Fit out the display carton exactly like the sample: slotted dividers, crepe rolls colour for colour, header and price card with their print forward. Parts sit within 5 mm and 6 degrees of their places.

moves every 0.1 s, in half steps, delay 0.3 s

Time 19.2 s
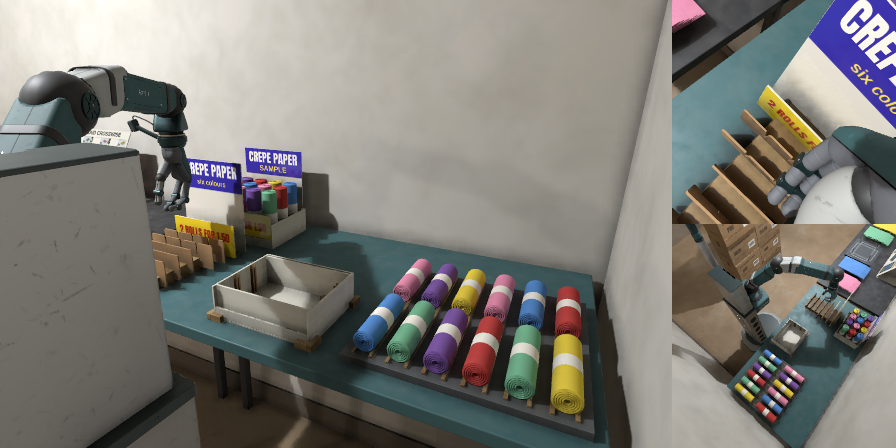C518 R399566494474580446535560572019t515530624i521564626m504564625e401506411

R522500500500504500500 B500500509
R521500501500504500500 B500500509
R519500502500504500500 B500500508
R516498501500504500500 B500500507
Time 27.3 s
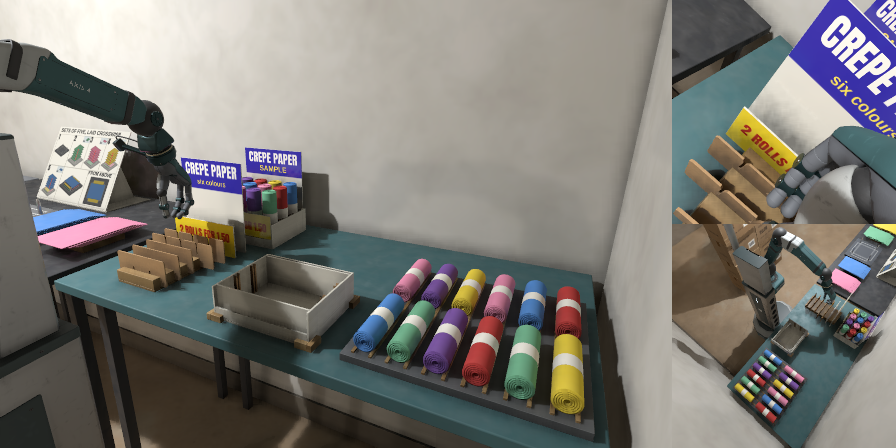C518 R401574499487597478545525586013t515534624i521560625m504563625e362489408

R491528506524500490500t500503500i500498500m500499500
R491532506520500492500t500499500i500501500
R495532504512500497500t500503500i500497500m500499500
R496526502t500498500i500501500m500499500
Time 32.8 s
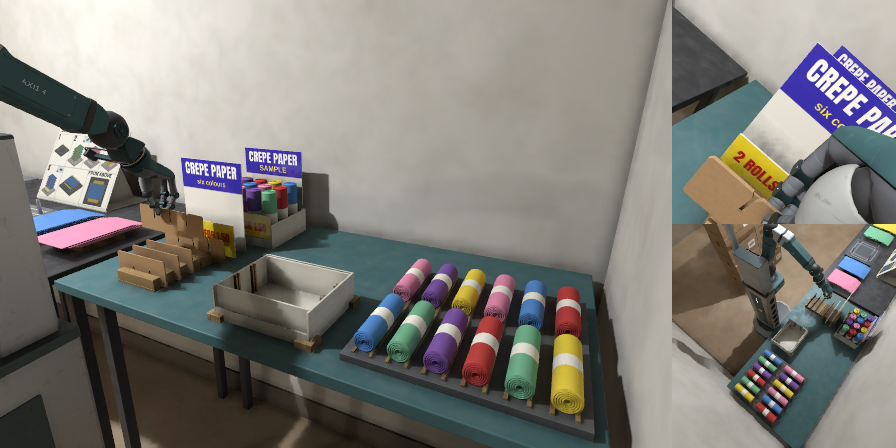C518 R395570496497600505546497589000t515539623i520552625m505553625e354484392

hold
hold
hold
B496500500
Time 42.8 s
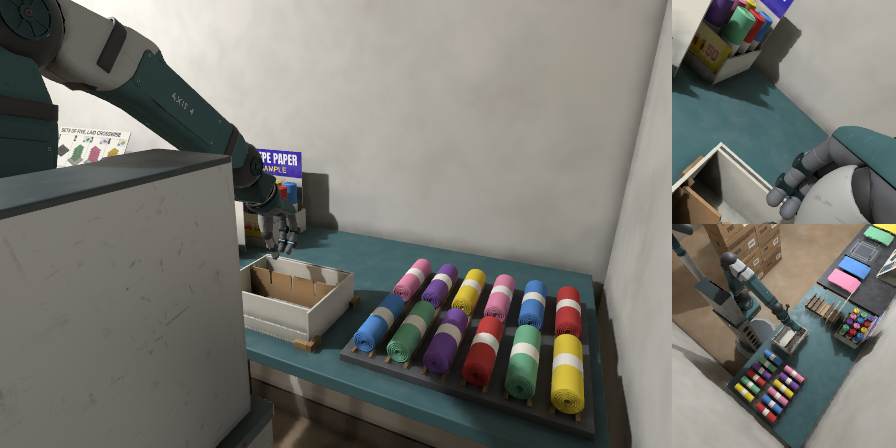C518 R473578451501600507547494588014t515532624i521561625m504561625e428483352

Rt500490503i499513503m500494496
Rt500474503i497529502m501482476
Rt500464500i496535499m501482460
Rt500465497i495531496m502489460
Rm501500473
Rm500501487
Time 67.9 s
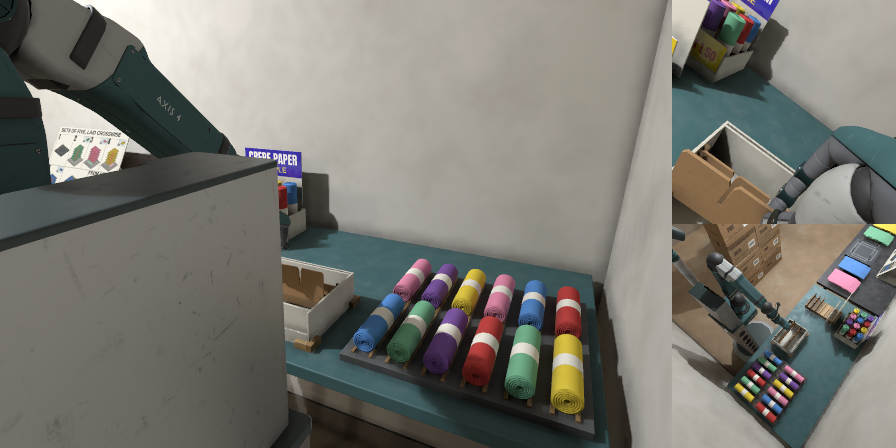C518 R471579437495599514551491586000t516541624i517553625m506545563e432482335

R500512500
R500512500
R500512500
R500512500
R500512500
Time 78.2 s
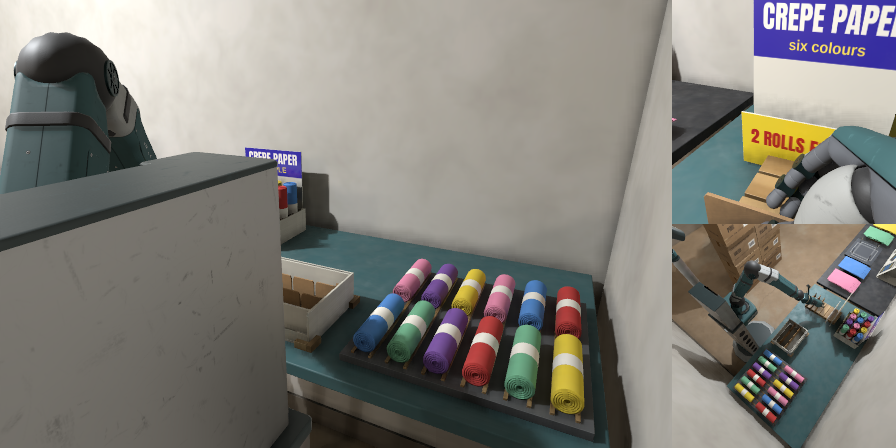C518 R399591491448579533549496587012t515533624i521560625m504561625e425496380

Rt500505500i500496500m500496500
hold
Rt500505500i500496500m500496500
Rt500504500i500496500m500496500
Rt500504500i500496500m500496500
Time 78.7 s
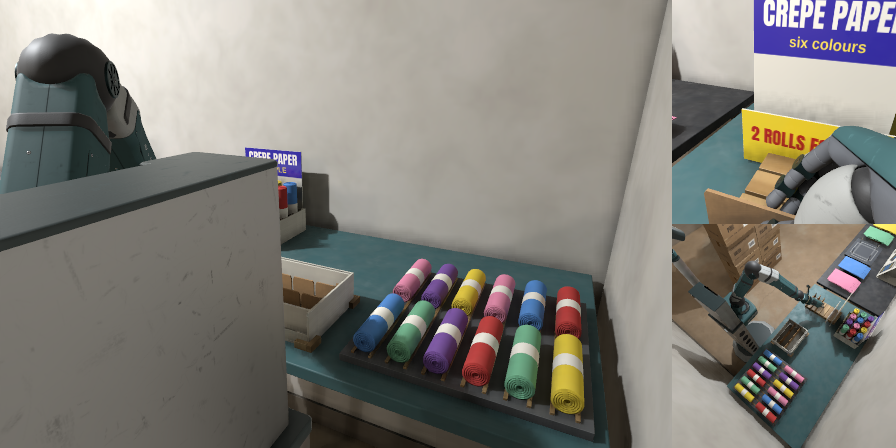C518 R398592491448579533549496587009t515535624i521558625m504559625e425496381

Rt500504500i500495500m500496500
Rt500501500i500499500m500501500
Rt501508497i500495498m500499499
Rt502516493i499491495m500496497
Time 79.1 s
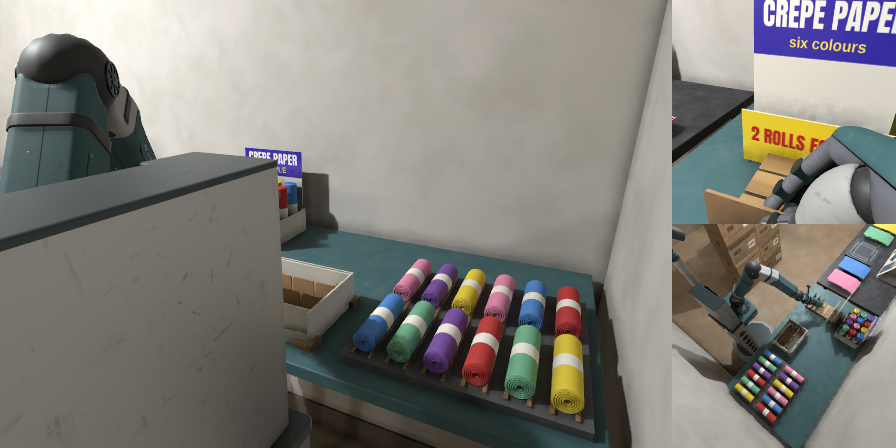C518 R398591491448579533549496587001t515539625i521554626m504555625e425496381

Rt502521491i499487494m500493497
hold
R500496500
R500488500
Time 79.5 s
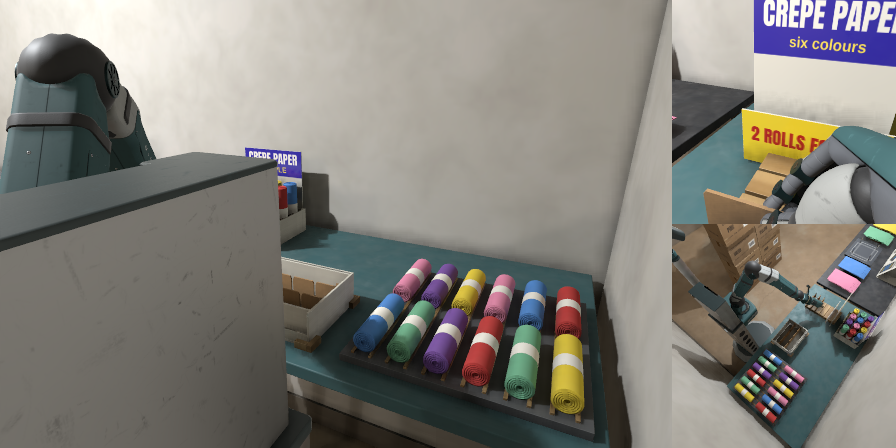C518 R398592491448579533549496587000t515541624i521554625m504555625e425496381

R500480500
R500470500
R500464500
R499462498
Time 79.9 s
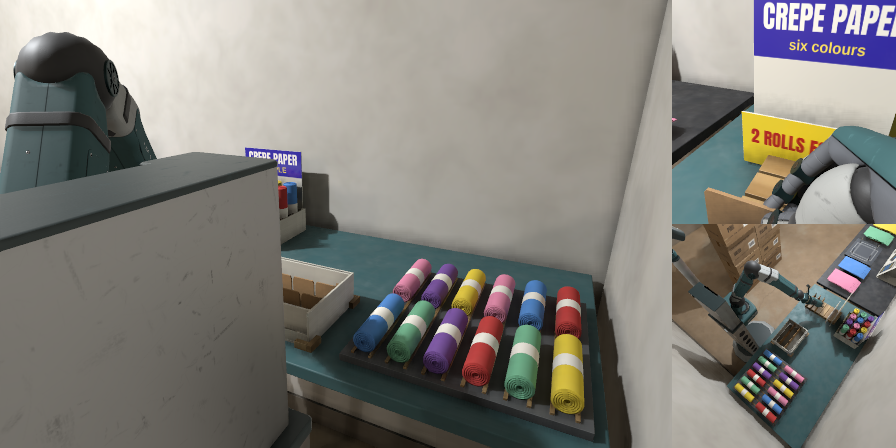C518 R399590491448579533549496587000t515541624i521554625m504554625e425496380

R499462498
R499464498
R500462500
R501462502
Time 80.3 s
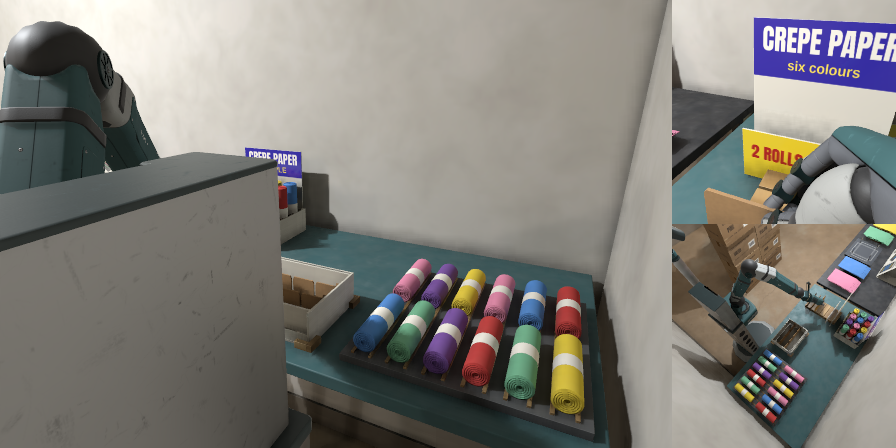C518 R399583490448579533549496587000t515541624i521554625m504554625e425494376

R501468502
R501478502
R500488500
R500494500
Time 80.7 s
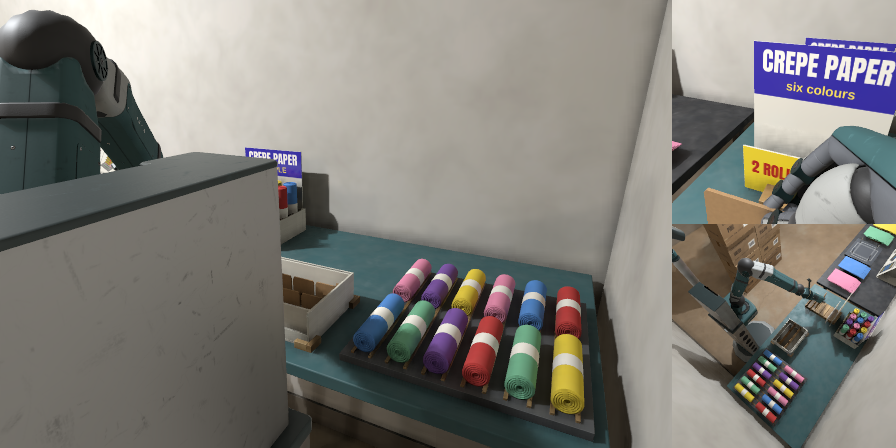C518 R399575491448579533549496587000t515541624i521554625m504554625e426492373

hold
hold
R500494500495500498500
R499486498488498496500
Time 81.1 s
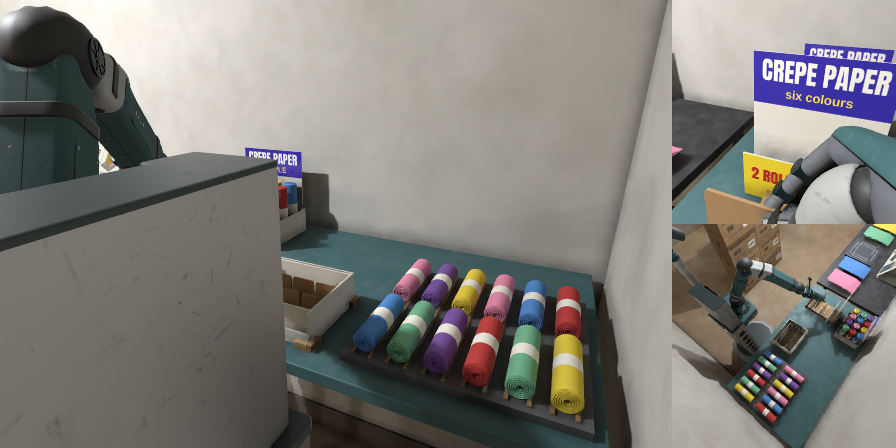C518 R399573491448579533549496587000t515541624i521554625m504554625e426491371

R499478496481498495500
R500474496475496493500
R500474496473496492500
R500478494472498494500
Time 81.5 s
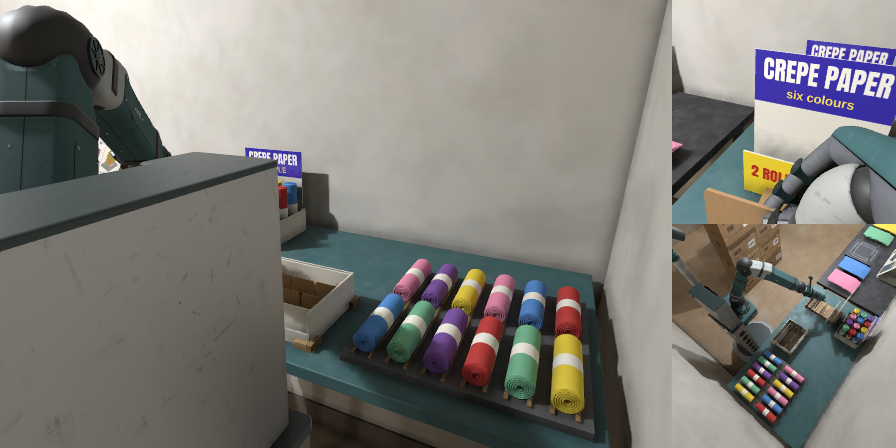C518 R399571490449581528548500588000t515541624i521554625m504554625e426491371

R500482494472498494500
R500484494472498494500
R500488496472498494500
R500490496472498494500
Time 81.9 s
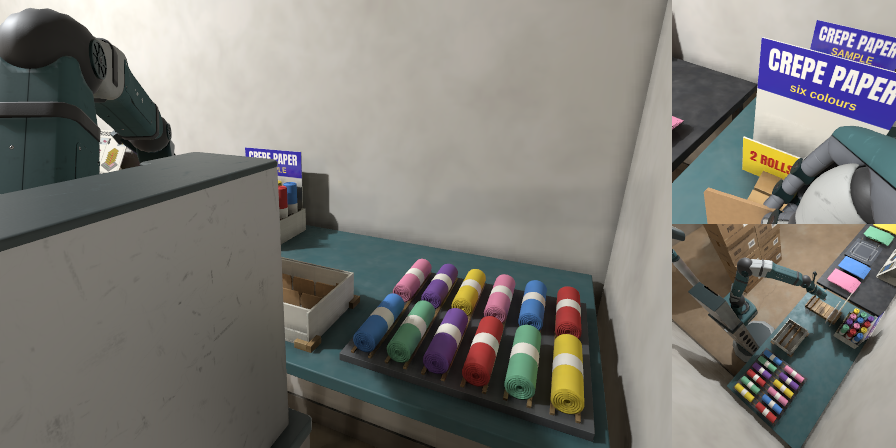C518 R399566488453587511547515587000t515541624i521554625m504554625e426491372

R500490496472498494500
R500492496473500496500
R500494496473500496500
R500494494473500496500
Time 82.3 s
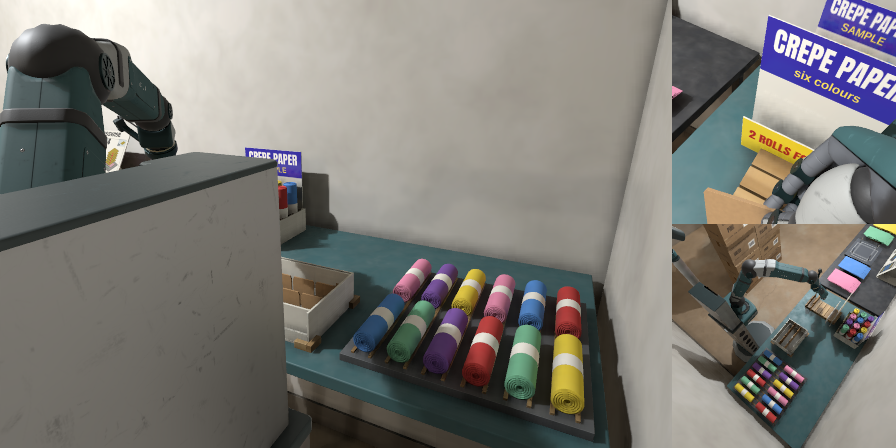C518 R399564486456590492547531583000t515541624i521554625m504554625e425494377

R500496494472500494500
R500496496470500495500t501518492i499487494
R501496497470500495500
R501496497473500496500
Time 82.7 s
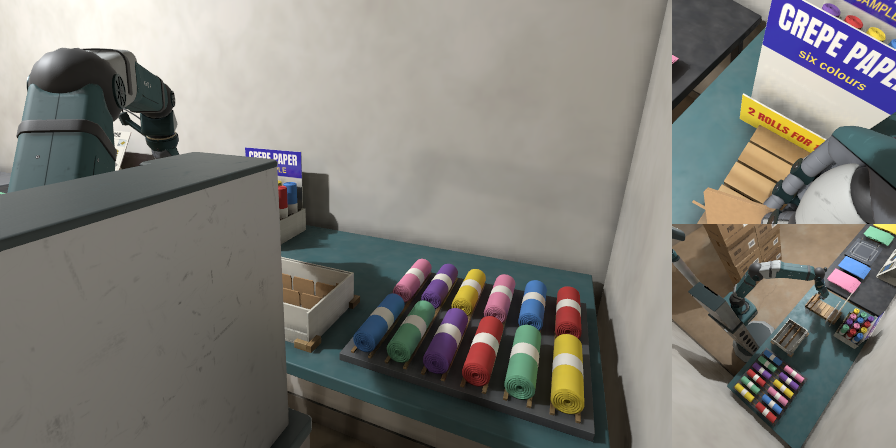C518 R399562485459587474548545575000t515541624i521554625m504554625e424500385

R500498496480500497500
R500500496486500497500
hold
hold
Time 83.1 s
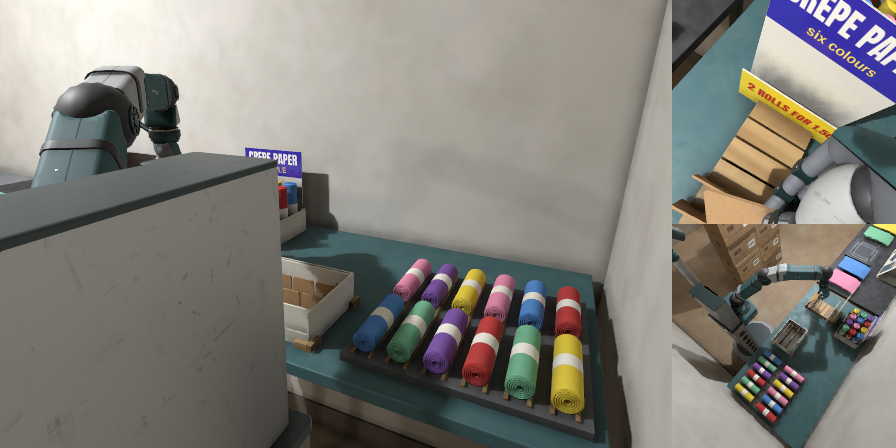C518 R400561483462582457550558565000t515541624i520553625m504554625e422509396

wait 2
R502500499
R504500499 B501500501
R506498498 B503500501
R506500498 B504500502
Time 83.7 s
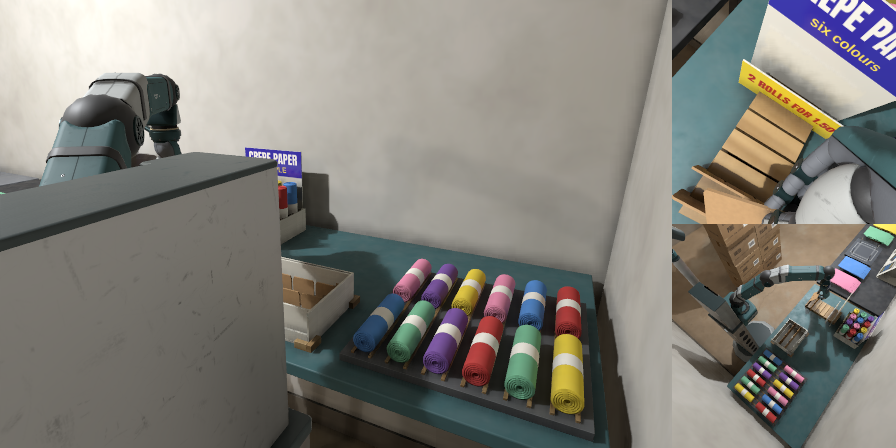C518 R400561483462580453550560562000t515541624i520553625m504554625e422513399

R508500499 B504500502
R512500497 B504500503
R516498496 B505500503
R516500496t502518493m501493497 B506500504
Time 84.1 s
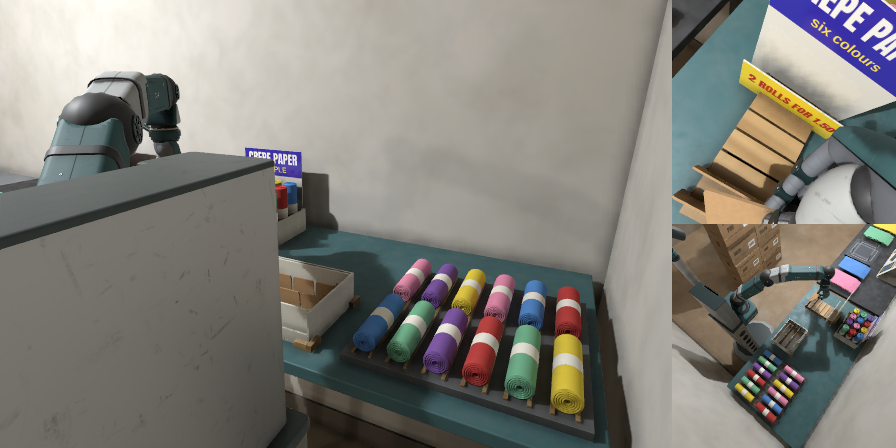C518 R400561483462580453550560562000t515541624i520553625m504554625e421512399

R517500495500502500500 B507500504
R519500495 B507500504
R524500495 B508500504
R526498494500502500500 B509500505
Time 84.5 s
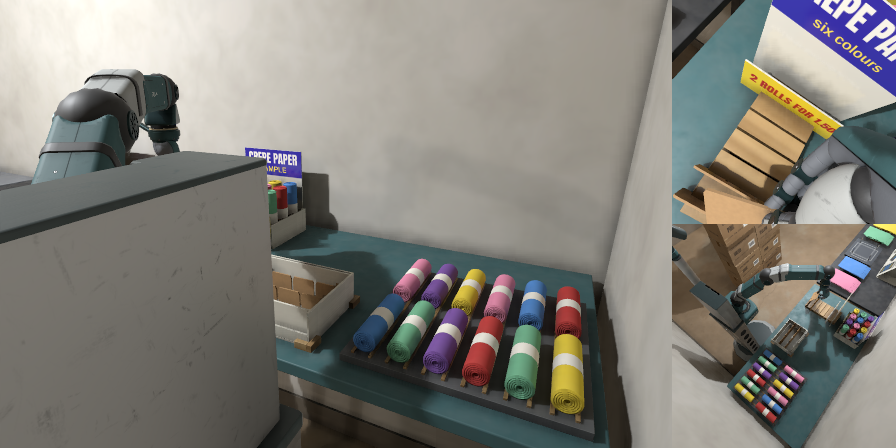C518 R399561482463580453550560563000t515541624i520553625m504554625e420511399

R526500494 B510500506
R528500494 B510500506
R532500494500502500500 B510500506
R534498494 B511500506
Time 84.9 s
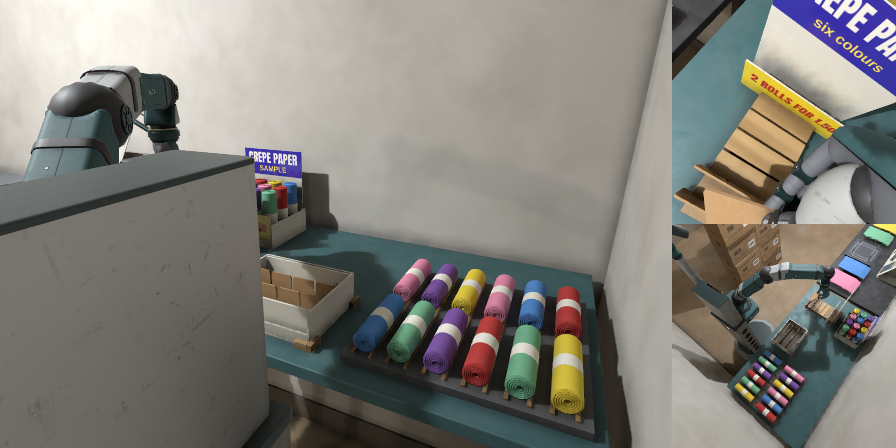C518 R399561482463580453550560563000t515541624i520553625m504554625e418509398

R535500491500502500500 B512500506
R535500492500502500500 B513500507
R538500493500504500500 B513500508
R538498493 B514500508
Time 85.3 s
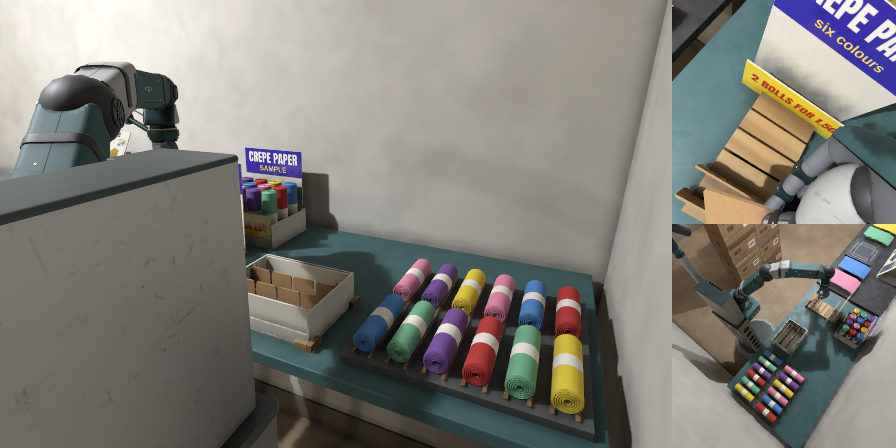C518 R399561482463580453549560563000t515541624i520553625m504554625e416507398

R540500493498502501500 B514500508
R544500492500502500500 B515500508
R546500491500504500500 B515500508
R546498492 B516500508
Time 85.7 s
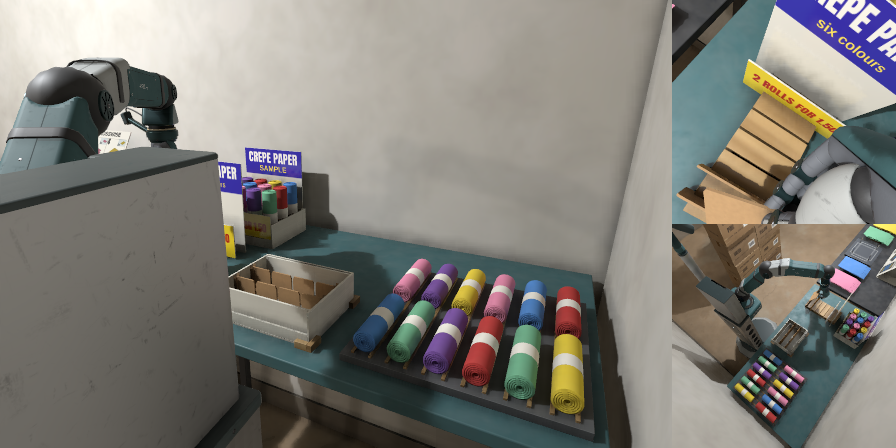C518 R398561482463580453549560563000t515541624i520553625m504554625e413504397

R546500492500504500500 B516500509
R547500490 B516500509
R549500489500504500500 B516500509
R550500492 B517500510
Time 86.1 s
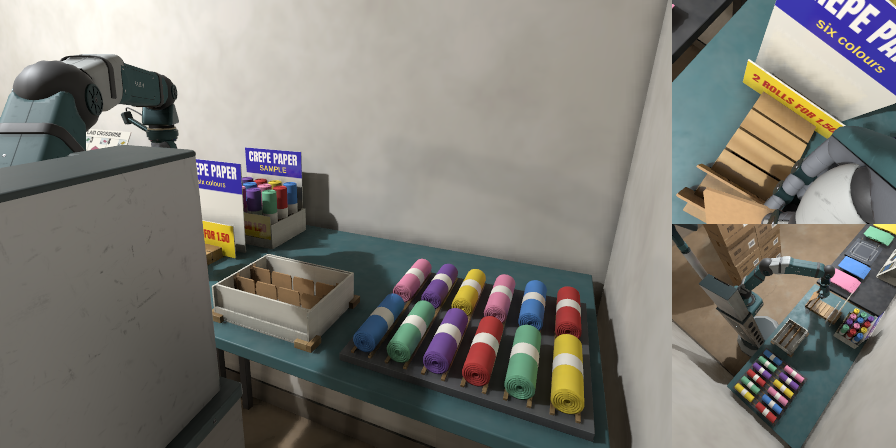C518 R399561482463580453549560563000t515541624i520553625m504554625e409503397

R550500492500504500500 B517500510
R549500490 B517500510
R553500490500504500500 B517500510
R553500490 B518500510
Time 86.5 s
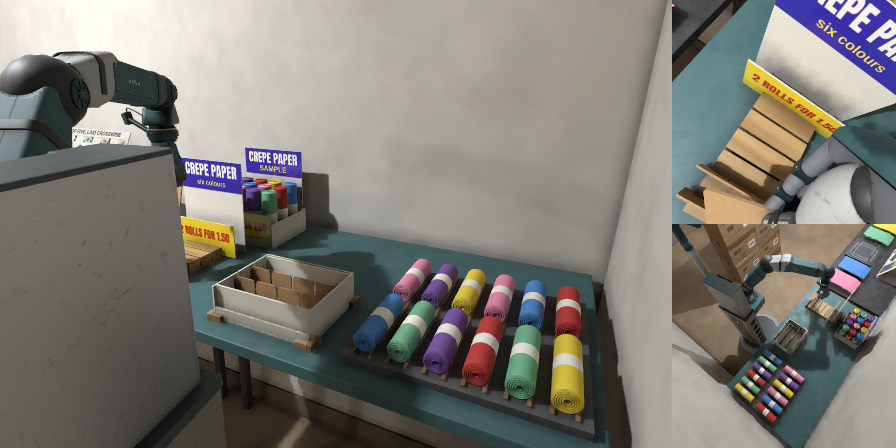C518 R399561482463580453549560563000t515541624i520553625m504554625e405501397

R553500490500504500500 B518500510
R555498490500504500500 B518500510
R555498491500504500500 B518500510
R553500490500504500500 B519500510
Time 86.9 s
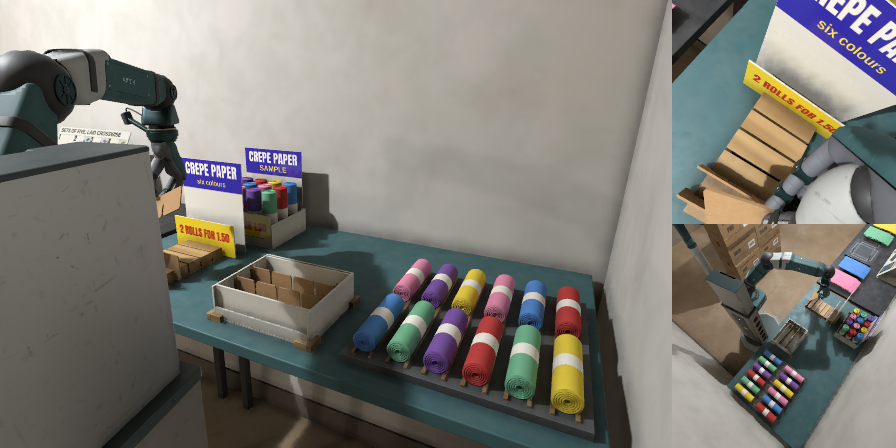C518 R398561483463580453549560563000t515541624i520553625m504554625e401499398

R553500490500504500500 B519500510
R553500490498504500500 B518500510
R555500490498504500500 B518500510
R555500489500504500500 B518500511
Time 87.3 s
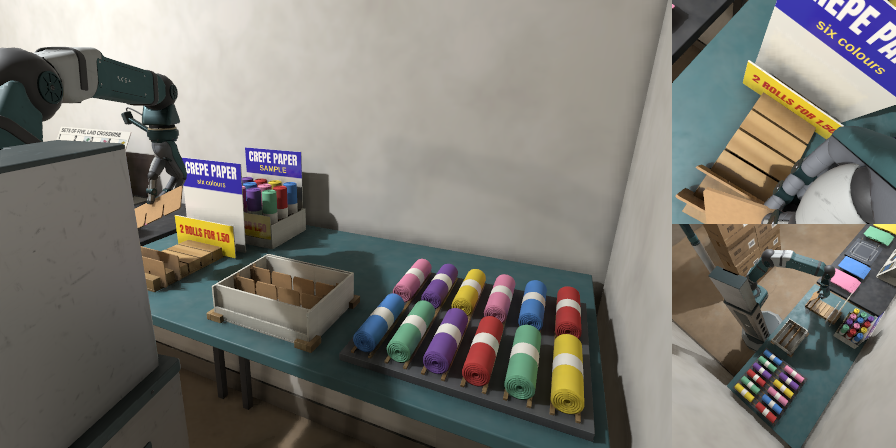C518 R399561483463580453549560563000t515541624i520553625m504554625e396499398

R553500490 B518500511
R553500490500504500500 B518500510
R555500490500504500500 B518500509
R553500491500504500500 B517500510
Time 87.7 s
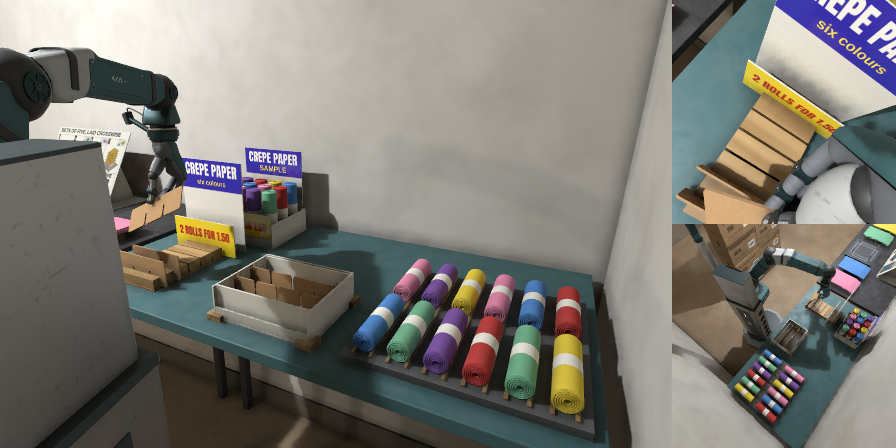C518 R398561483463580452549560563000t515541624i520553625m504554625e391499399

R551500490500504500500 B517500510
R551500492500504500500i500488495m500493496 B517500509
R549500493500504500500 B517500509
R549500491500504500500 B516500509
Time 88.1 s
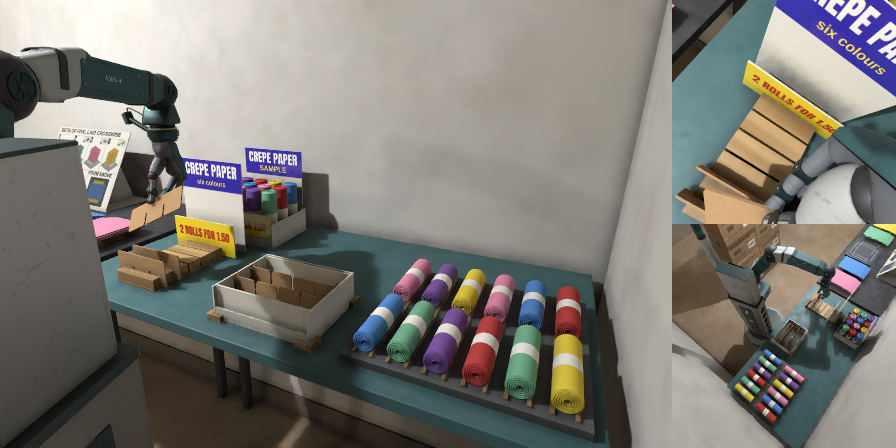C518 R399561483463580453549560563000t515541624i520553625m504554625e387499400

R549500489 B516500509
R547498490500502500500 B516500509
R545500492500504500500 B515500509
R543500493500504500500 B514500508
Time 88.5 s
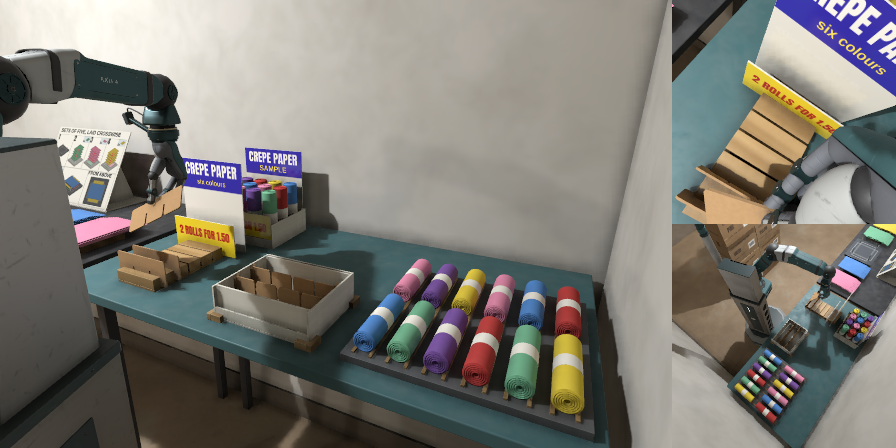C518 R399561483463580453550560562000t515541624i521553625m504554625e382499402

R545500491500504500500 B514500507
R543500491 B514500507
R539500492500504500500 B514500508
R537500492 B513500508
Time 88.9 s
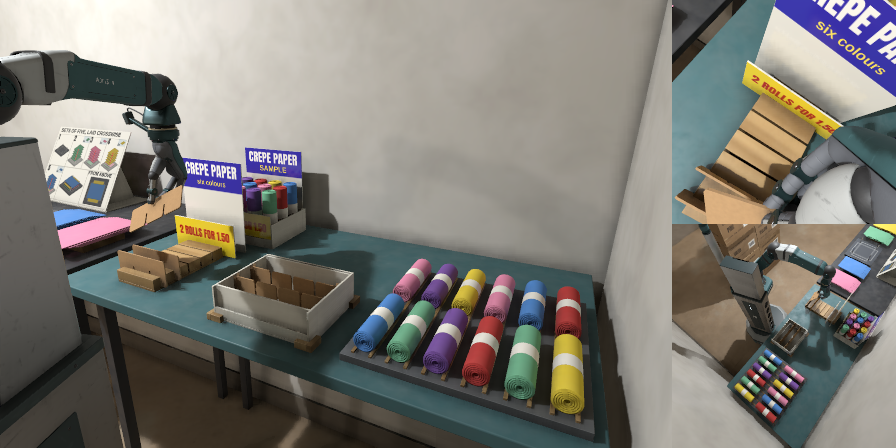C518 R399561483463580453550560563000t515541624i521553625m504554625e379500403

R537500493500502500500 B512500507
R538500493500502500500 B511500506
R536500493500504500500 B511500505
R532500494 B510500505
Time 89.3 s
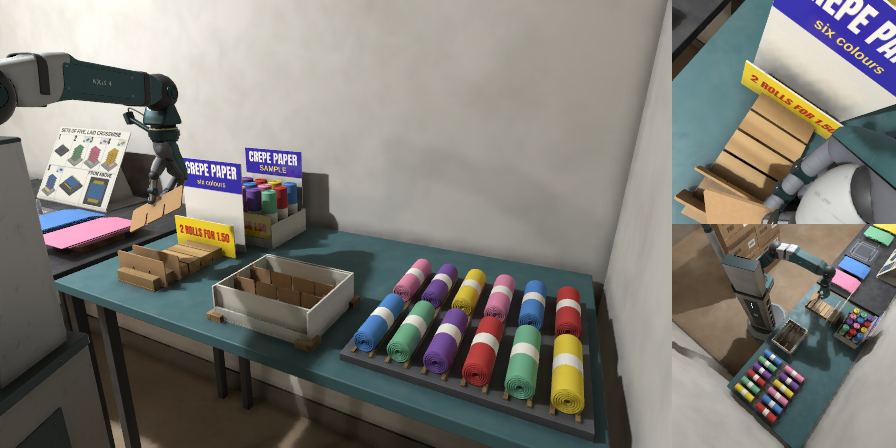C518 R399561483463580453550560562000t515541624i521553625m504554625e375501404

R530500494500502500500 B510500505
R528500496500502500500 B509500505
R524498497 B508500505
R524500495500502500500 B507500504
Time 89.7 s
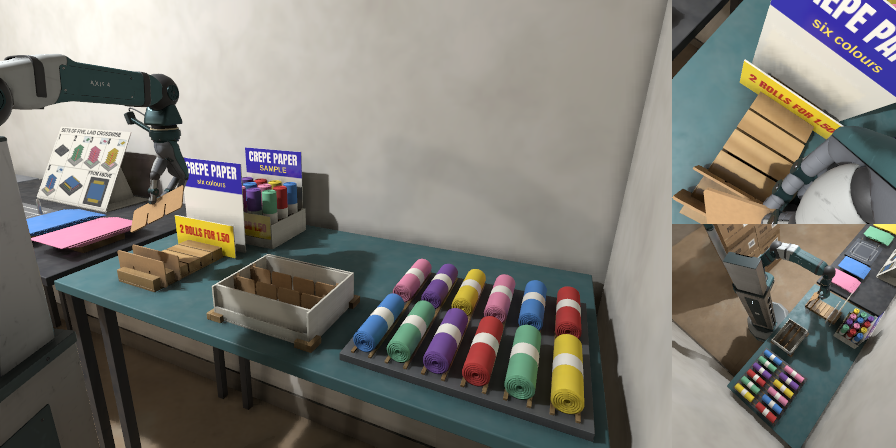C518 R400561483462580453550560562000t515541624i521553625m504554625e373502405

R524500495 B507500503
R520500495500502500500 B506500503
R518500497 B506500503
R516500497500502500500 B505500503
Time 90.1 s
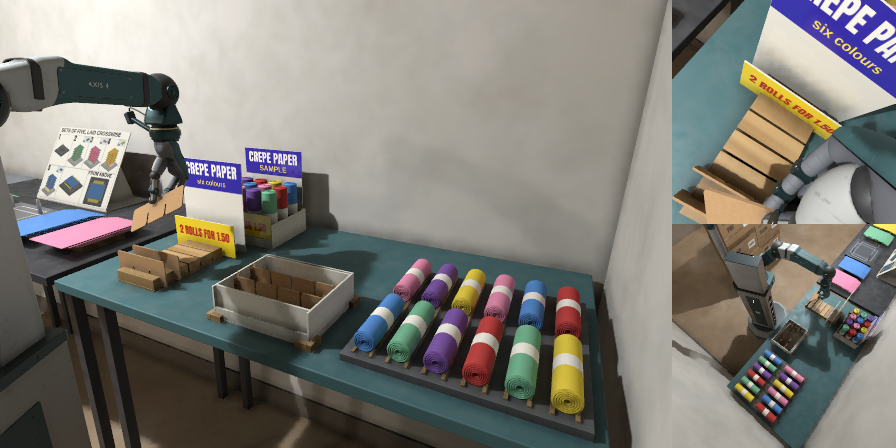C518 R400561483462580453550560562000t515541624i521553625m504554625e371503406

R512500497 B504500502
R510498498 B503500502
R510498498
R506500498500502500500 B501500500
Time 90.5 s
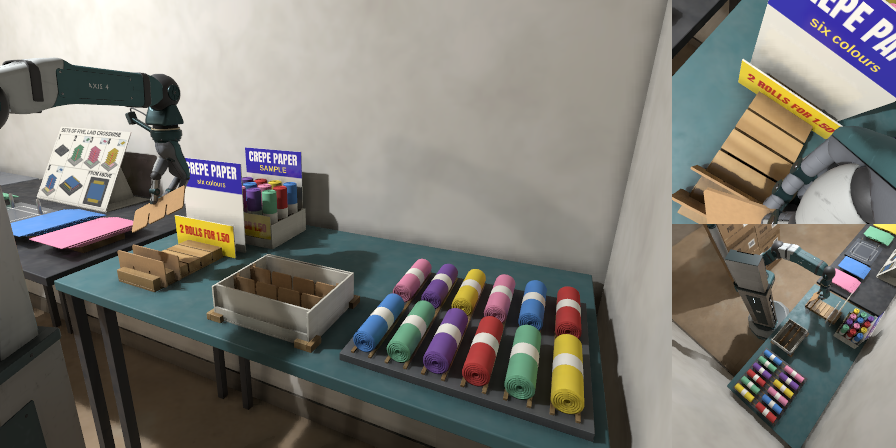C518 R400561483462580453550560562000t515541624i521553625m504554625e370504407

R506500498
R500500500500500500500
R494500500500498500500 B501500499
B502500498
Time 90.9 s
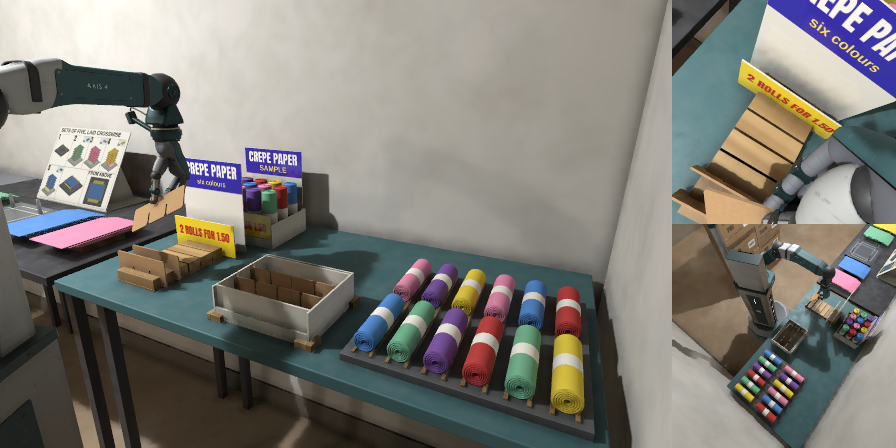C518 R400561483462580453550560562000t515541624i521553625m504554625e370505407

B502500497
R500500500500498500500 B502500496
B503500495
B503500493
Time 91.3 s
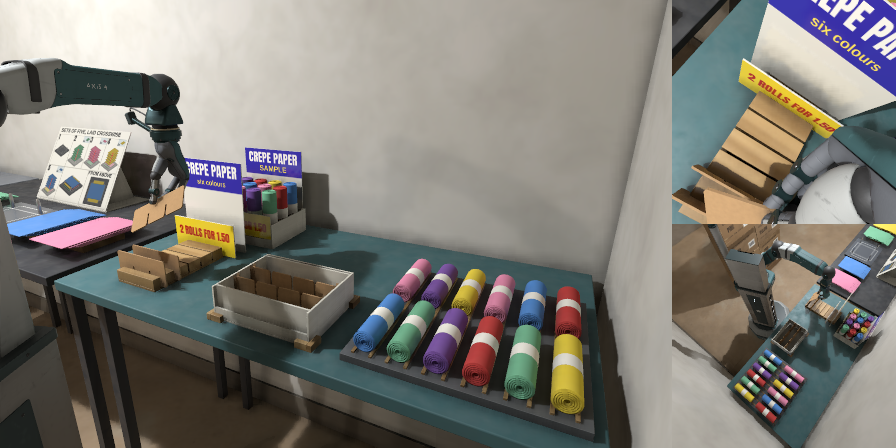C518 R400561483462580453550560562000t515541624i521553625m504554625e369504407

R498498502500498500500 B504500493
B504500492
R496500504500498500500 B505500491
R496500502500496500500 B505500490
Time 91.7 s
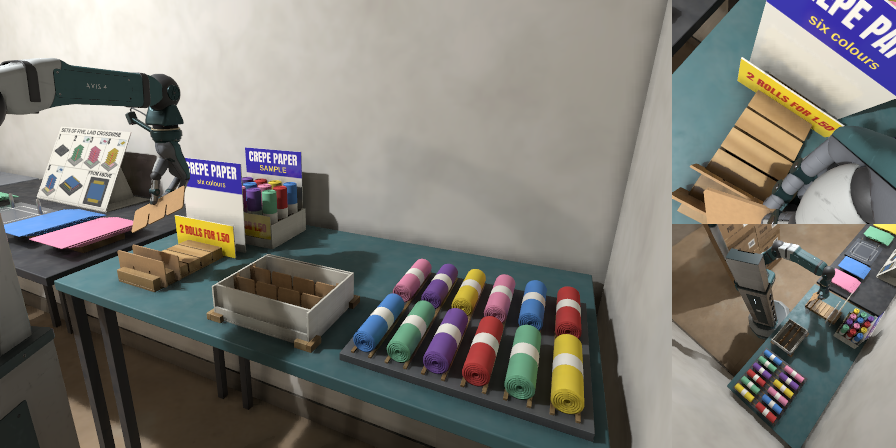C518 R401561482462580453550560562000t515541624i521553625m504554625e369504407

R496500502500496500500 B506500489
R494500504500496500500 B507500489
R492500505500496500500 B507500488
R492500505500496500500 B507500487
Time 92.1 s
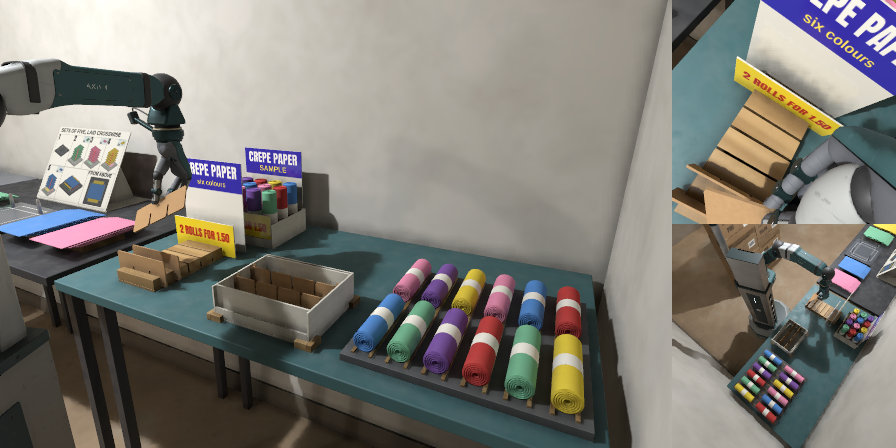C518 R402561482462580453551560561000t515541624i521553625m504554625e368505407

R494500505500496500500 B508500485
R495500505500494500500 B509500484
R491500507500494500500 B509500484
R491500505500494500500 B509500484
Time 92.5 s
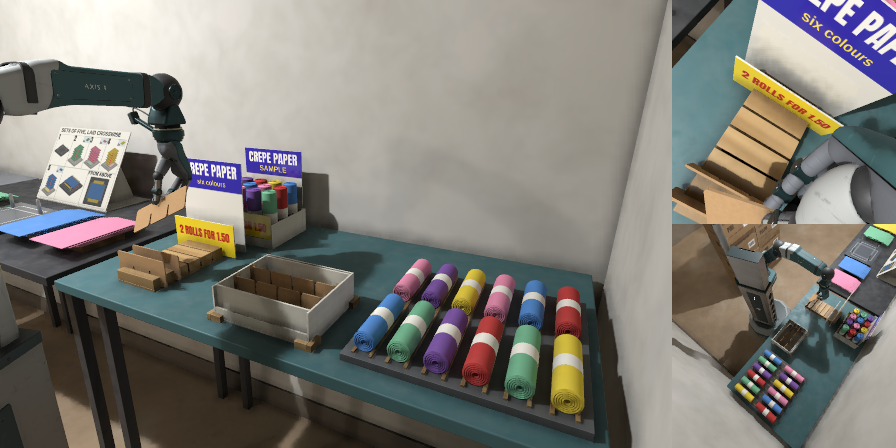C518 R402561482461580454551560561000t515541624i521553625m504554625e367505408

R491500505500494500500 B510500483
R489500506500494500500 B510500482
R489500508500494500500 B511500481
R489500508500492500500 B511500480
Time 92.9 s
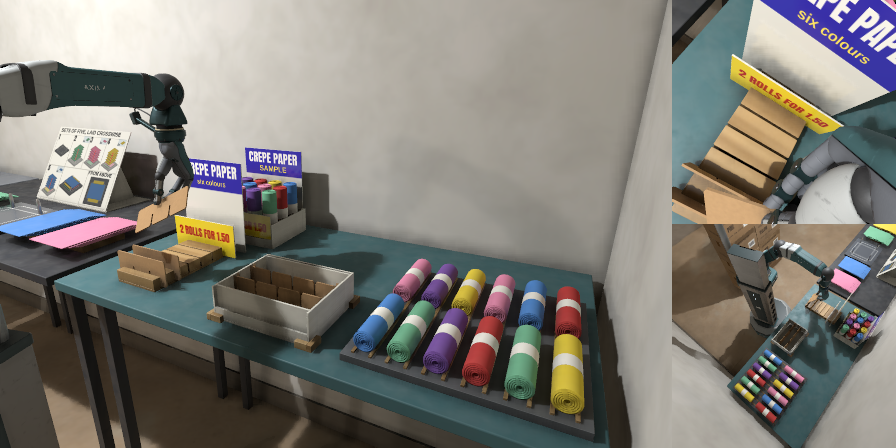C518 R403561481461580454551560561000t515541624i521553625m504554625e365506409

R487500509500492500500 B511500479
R487498507500492500500 B511500479
R487500507500492500500 B512500478
R486500510500492500500 B513500478
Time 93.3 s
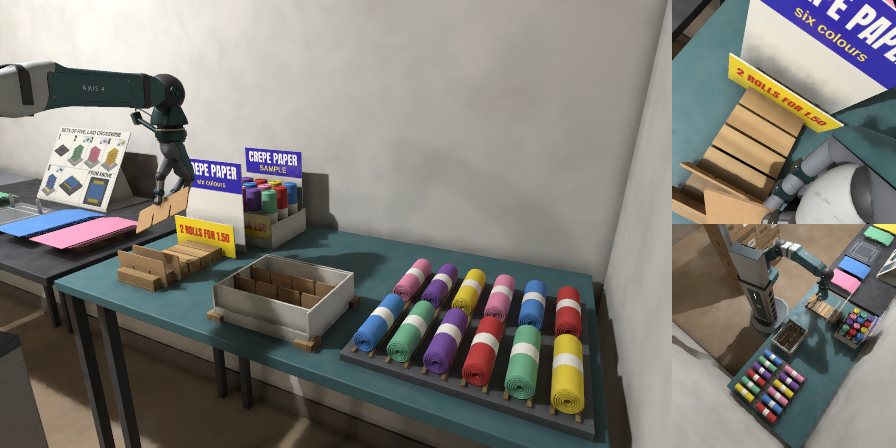C518 R403561481461580454552560561000t515541624i521553625m504554625e363506410

R484500510500492500500 B513500477
R484500511500492500500 B513500477
R486500509500490500500 B513500476
R484500509500490500500 B513500476
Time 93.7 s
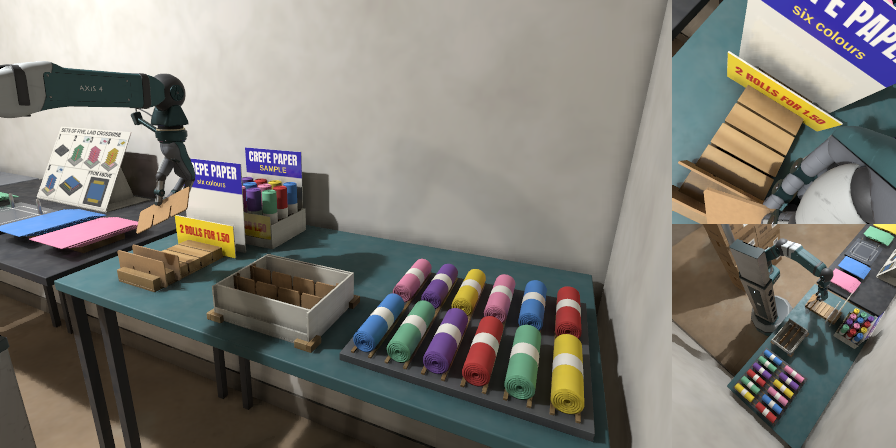C518 R404561480461580454552560560000t515541624i521553625m504554625e361506412

R484500510500490500500 B514500475
R484498510500492500500 B514500475
R483498511500492500500 B514500475
R483500511500490500500 B514500475
